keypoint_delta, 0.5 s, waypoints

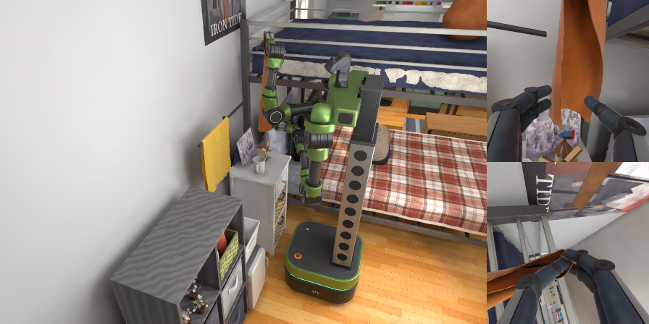R 119 416 1949, -12 -43 90, 6 -90 -42, 0, tips 0 -5 145, 12 3 147, -12 3 147. L 174 935 1911, -80 -12 59, 59 1 80, 48, tips 0 33 145, 12 -32 147, -12 -32 147. Camera 1985, -2 54 84, 100 3 0

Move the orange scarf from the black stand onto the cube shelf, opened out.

R500500500t500532478i500473484m500473484 L472498504491504487510505513t500489498i500510499m500510499
